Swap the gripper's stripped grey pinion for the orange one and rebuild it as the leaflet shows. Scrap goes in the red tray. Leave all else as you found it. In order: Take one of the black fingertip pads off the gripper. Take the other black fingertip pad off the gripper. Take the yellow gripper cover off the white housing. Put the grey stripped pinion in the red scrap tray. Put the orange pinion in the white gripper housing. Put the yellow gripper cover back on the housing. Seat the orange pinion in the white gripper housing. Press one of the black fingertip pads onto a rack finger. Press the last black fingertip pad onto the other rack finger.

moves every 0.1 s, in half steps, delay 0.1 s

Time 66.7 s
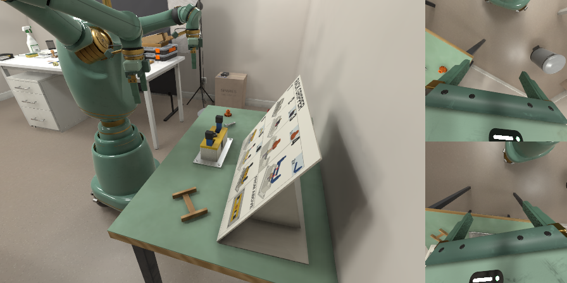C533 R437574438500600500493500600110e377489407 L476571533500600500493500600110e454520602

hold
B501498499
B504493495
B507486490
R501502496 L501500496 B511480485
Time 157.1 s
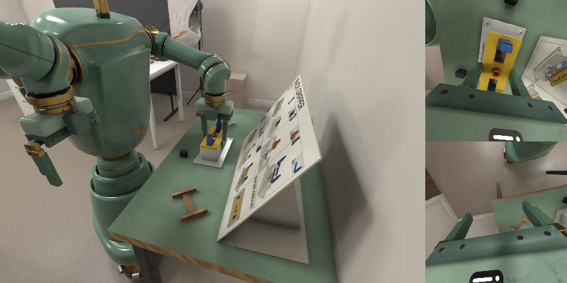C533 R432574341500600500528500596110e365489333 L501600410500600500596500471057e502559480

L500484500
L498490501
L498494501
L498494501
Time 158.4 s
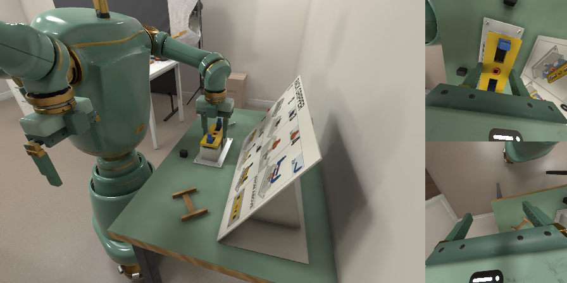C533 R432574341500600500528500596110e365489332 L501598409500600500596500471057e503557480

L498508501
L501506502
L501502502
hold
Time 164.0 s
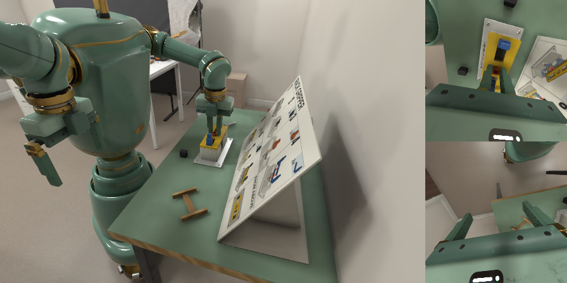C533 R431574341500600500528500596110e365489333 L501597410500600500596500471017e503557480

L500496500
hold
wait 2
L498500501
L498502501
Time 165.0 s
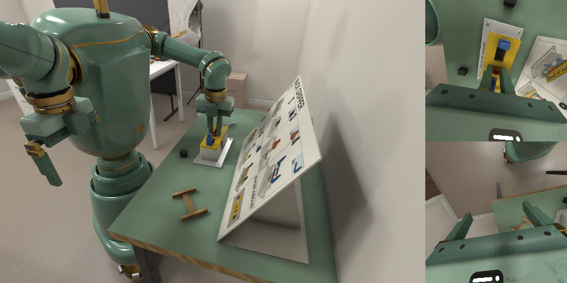C533 R431574341500600500528500596110e365489333 L501597410500600500596500471017e503557480

hold
hold
hold
hold
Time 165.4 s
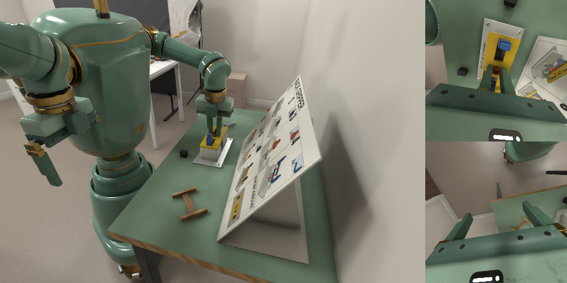C533 R431574341500600500528500596110e365489333 L501598410500600500596500471017e503557480

L500500500
hold
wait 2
L498498501499500498513
hold
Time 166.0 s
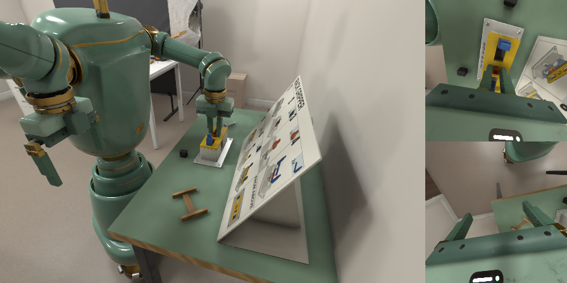C533 R431574341500600500528500596110e365489333 L501598410500600500596500471017e503557480

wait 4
L500500500
hold
hold
L498502501
hold
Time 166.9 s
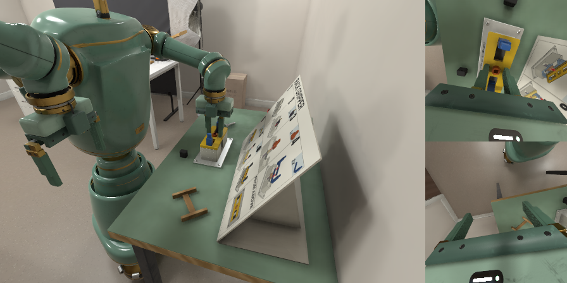C533 R431574341500600500528500596110e365489333 L501598410500600500596499471030e503558480

L499504503
hold
L500504500
L500506500
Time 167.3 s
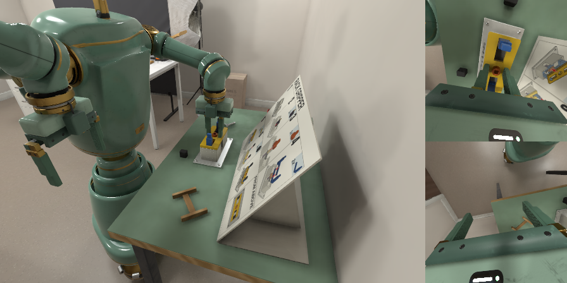C533 R431574341500600500528500596110e365489333 L501598410501600499596499471030e503558480

L500508500
hold
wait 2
L500500500
L500490500
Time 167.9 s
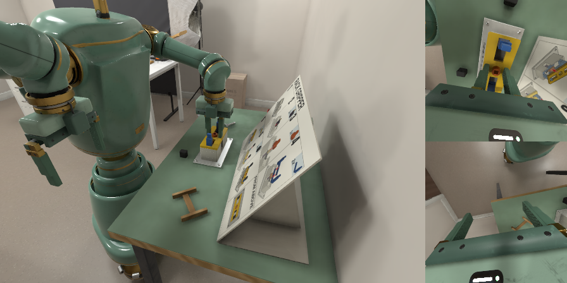C533 R431574341500600500528500596110e365489332 L501599410500600500596500471030e503558480

L497472499
L491460500500500500503
L471464504
L450474508500500500505
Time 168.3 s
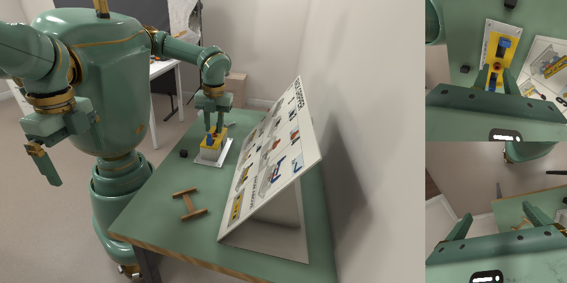C533 R431574341500600500528500596110e365489333 L500593410500600500596500471033e504554480

L434486511e504488503
L425498511500500500503e501496497
L425512498e493506481
L432524481501500502500
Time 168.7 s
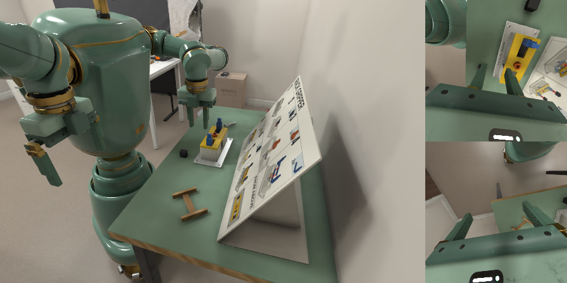C533 R431574341500600500528500596110e365489333 L486591412501600499596499471039e505551480

L443538464
L460546457
L474554466
L483556480
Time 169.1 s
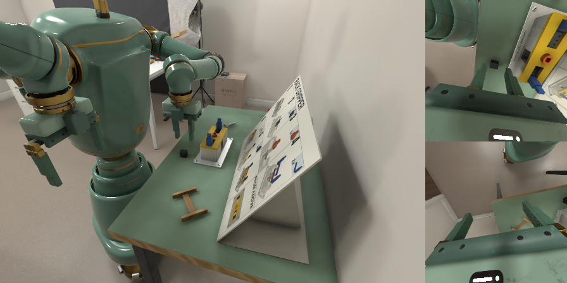C533 R431574341500600500528500596110e365489333 L475599404500600500596500471039e500555471

L489554492e480550497
L496546500e484546504
L499534503
L500524500
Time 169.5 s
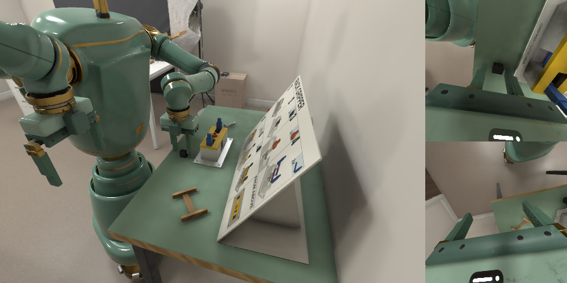C533 R431574341500600500528500596110e365489333 L474610402500600500596500471039e496565470

hold
L500502500
hold
hold
L503502501
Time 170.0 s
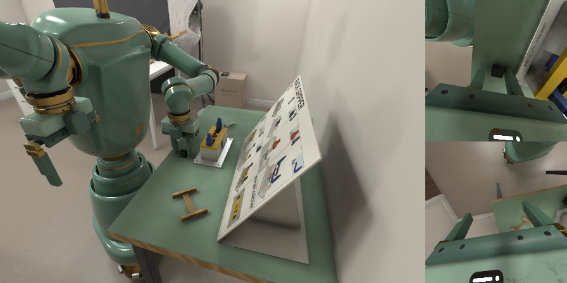C533 R431574341500600500528500596110e365489333 L474612402500600500596500471039e495567470

L504504500500500500461
hold
hold
hold
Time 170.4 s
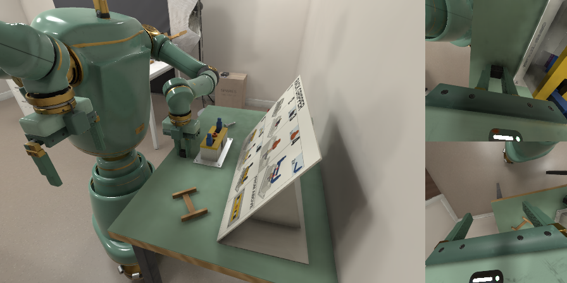C533 R431574341500600500528500596110e365489333 L474613402500600500596500471023e495568470

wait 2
L500492500
L502484499
L500470500
L499458503
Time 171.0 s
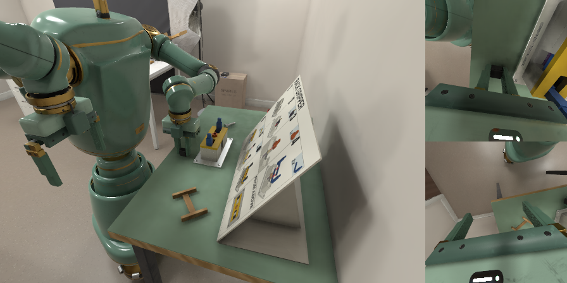C533 R431574341500600500528500596110e365489333 L475611402500600500596500471024e496566470

L499448503
L500440500
L499432498e511448490
L501426497e511444490
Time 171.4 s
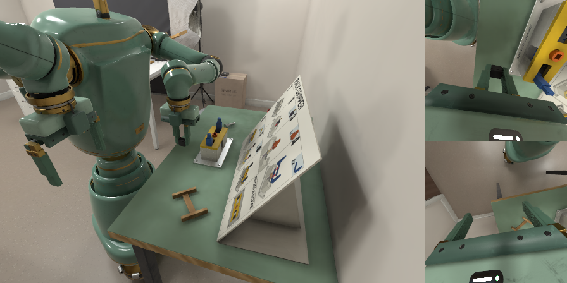C533 R431574341500600500528500596110e365489332 L475599402500600499596500471024e499557469

L513426495e510442493
L529432492e507446496
L551450490e504466500
L568470488e501486502
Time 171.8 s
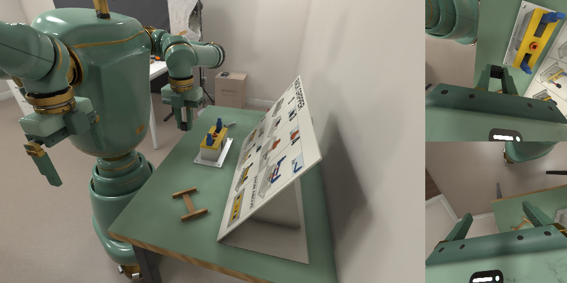C533 R431574341500600500528500596110e365489333 L479585401500600500596500471024e501546468

L570490487e499500498
L562502484e496508493
L553510484e495514491
L546512488e494516492
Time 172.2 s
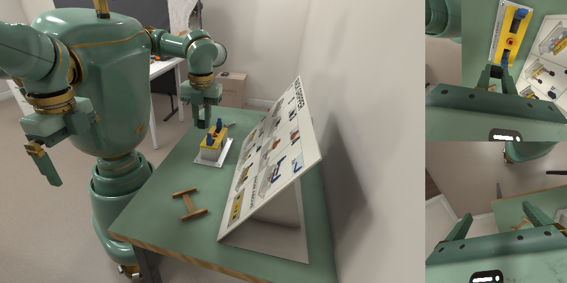C533 R431574341500600500528500596110e365489333 L493583398499600500596501471024e500545467

L527514491
L506514495
L499510498
hold
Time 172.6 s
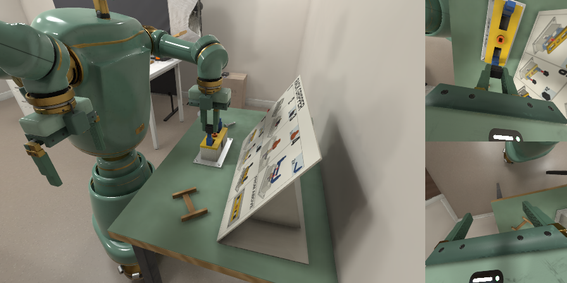C533 R431574341500600500528500596110e365489333 L497586396500600500596500471024e499547466

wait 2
L498500501
L496500502
L495500503
L496502505
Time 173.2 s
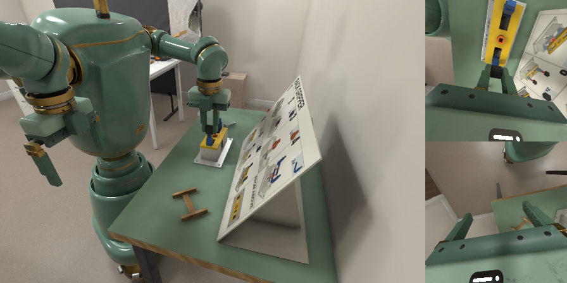C533 R431574341500600500528500596110e365489333 L497586396500600500596500471024e499548466

hold
L497500504
hold
hold
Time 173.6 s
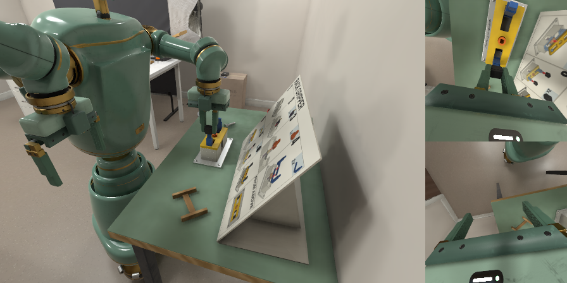C533 R432574341500600500528500596110e365489333 L497586397500600500596500471024e499548467

hold
L500500500
L502500499
hold
L500500500
L499502498
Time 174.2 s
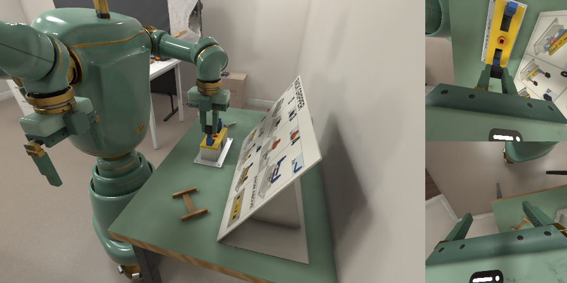C533 R431574341500600500528500596110e365489333 L497587397500600500596500471024e499548466

L499504498
L500504500
L501504502
L499504503
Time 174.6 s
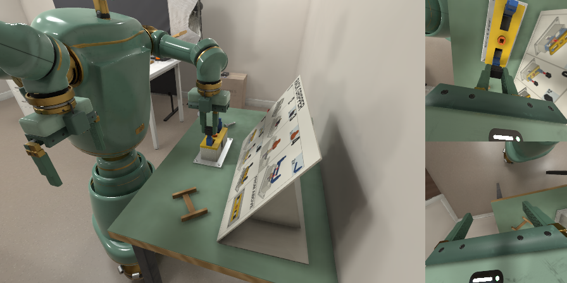C533 R431574341500600500528500596110e365489333 L497587396500600500596500471024e499549466

L498506501
hold
hold
L498500501
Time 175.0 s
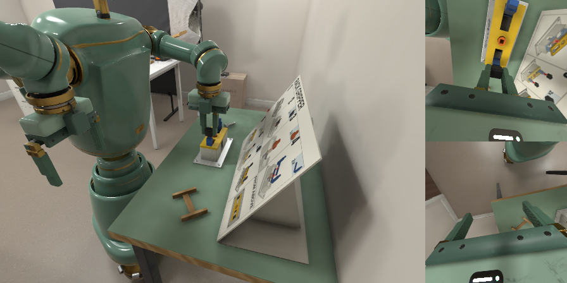C533 R432574341500600500528500596110e365489333 L497588397500600500596500471024e499550466

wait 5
L498502501
hold
L498504501
L499504503
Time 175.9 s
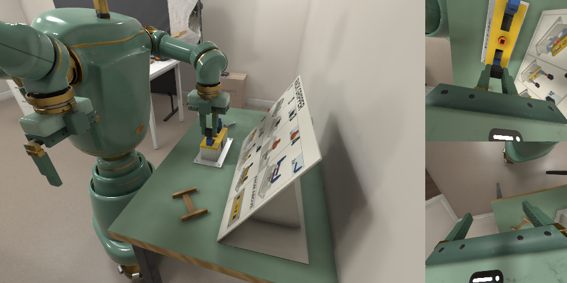C533 R431574341500600500528500596110e365489333 L497589397500600500596500471024e499550466

L499506503
L501506502
L500506500
L500506500
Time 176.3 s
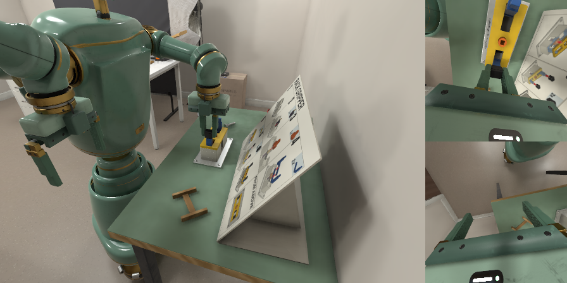C533 R431574341500600500528500596110e365489333 L497590397500600500596500471024e499551467

hold
L500504500
L500504500
L498504501
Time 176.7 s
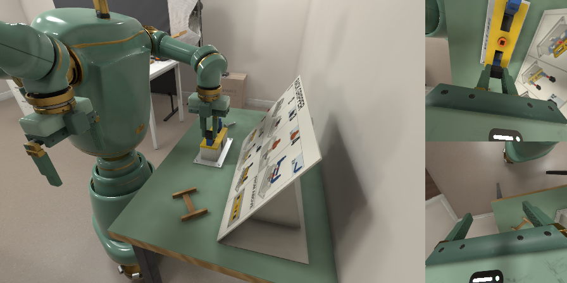C533 R431574341500600500528500596110e365489333 L497591397500600500596500471024e499552467

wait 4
L498502501
L498500501
L499498498
hold
L500496500
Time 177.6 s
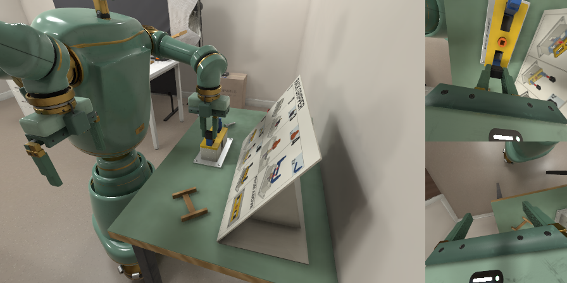C533 R432574341500600500528500596110e365489333 L497591397500600500596500471024e499552467

hold
hold
L499498503
hold
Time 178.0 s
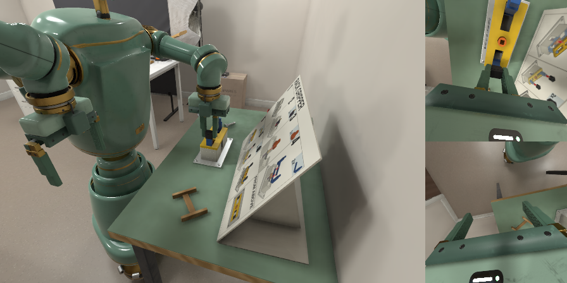C533 R431574341500600500528500596110e365489333 L497591397500600500596500471024e499551467

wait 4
L497498499
hold
L498498501
hold
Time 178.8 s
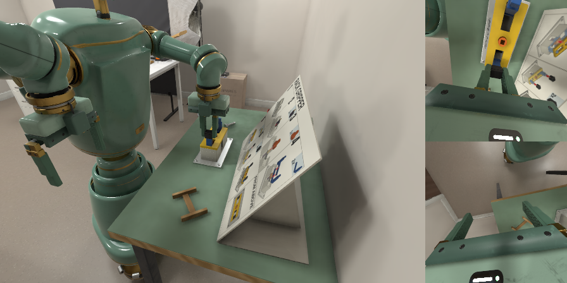C533 R431574341500600500528500596110e365489333 L497591397500600500596500471024e499551467

hold
hold
L500496500
hold
L500494500
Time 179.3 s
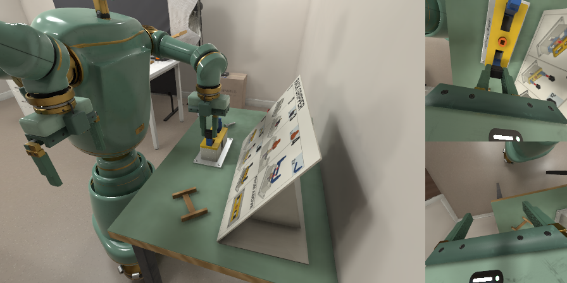C533 R431574341500600500528500596110e365489333 L497590397500600500596500471024e499551467

L500492500
L500492500
L498494501
hold
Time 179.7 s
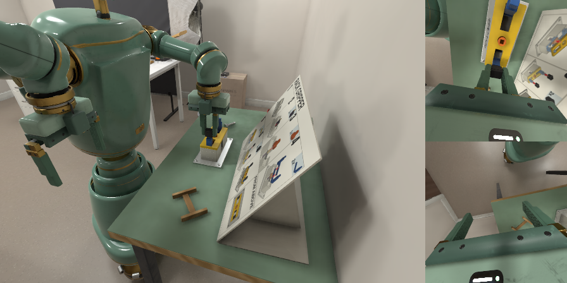C533 R431574341500600500528500596110e365489333 L497589397500600500596500471024e499550466

hold
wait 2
L500502500
hold
L500502500
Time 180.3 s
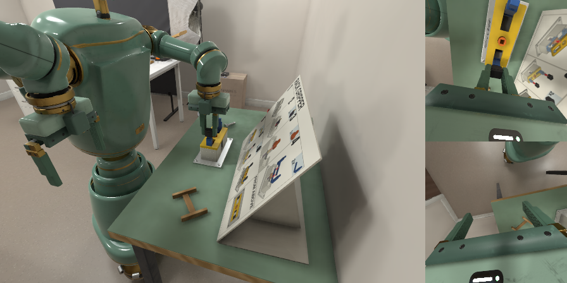C533 R431574341500600500528500596110e365489333 L497589397500600500596500471024e499550466

L500504500
L500506500
L498508501
L498508501
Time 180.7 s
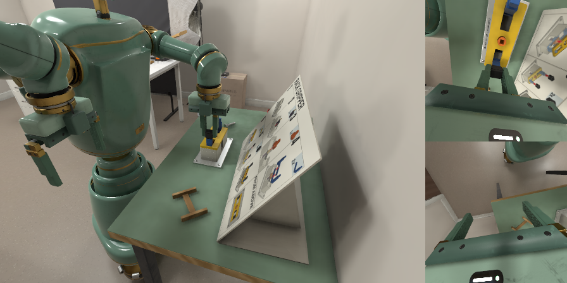C533 R431574341500600500528500596110e365489333 L497590396500600500596500471024e499551466

L498506501
L498506501
L498506501
L500508500
hold
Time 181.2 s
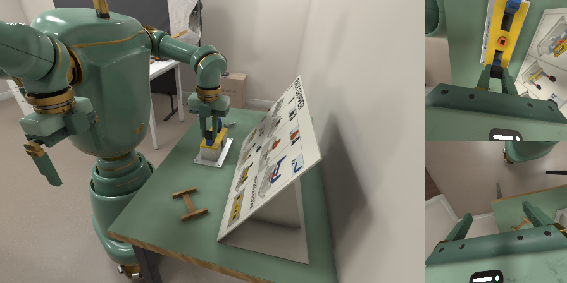C533 R431574341500600500528500596110e365489333 L497591397500600500596500471024e499551467

L499510503
hold
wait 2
L501506502
L501502502500500500517
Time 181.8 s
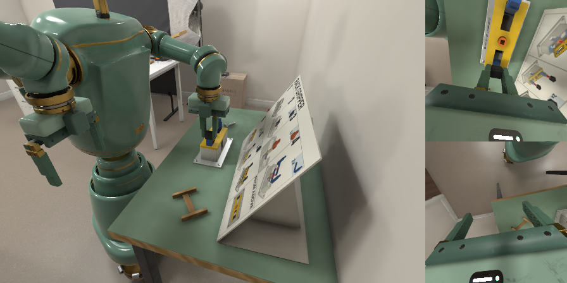C533 R431574341500600500528500596110e365489333 L497591397500600500596500471024e499551467

hold
hold
L500498500
hold
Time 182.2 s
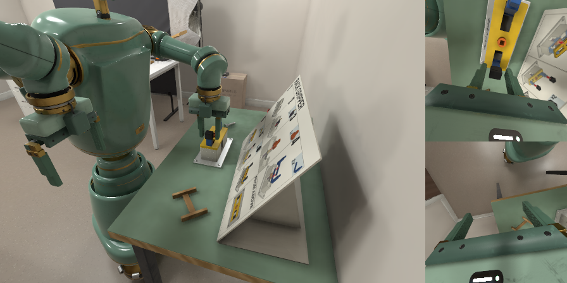C533 R432574341500600500528500596110e365489333 L497592397500600500596500471041e499552467

hold
hold
L498494501
L496488502
L498480501
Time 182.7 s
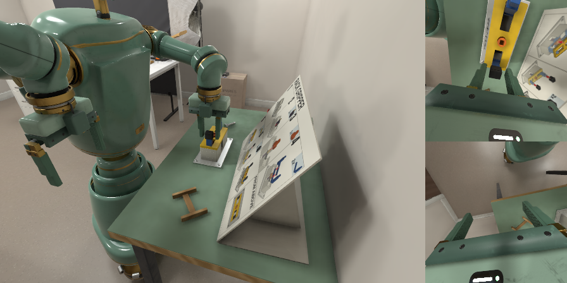C533 R431574341500600500528500596110e365489333 L497591397500600500596500471041e499551467

L499472503
L504468512e505482506
L507468523e512484519
L512474537
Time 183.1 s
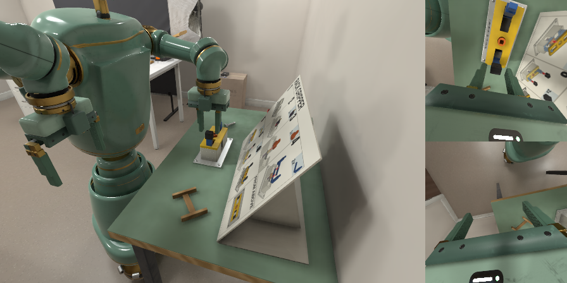C533 R431574341500600500528500596110e365489333 L497586398500600500596500471041e500548467

L515484551
L520494562
L523502567
L522504570e518510565
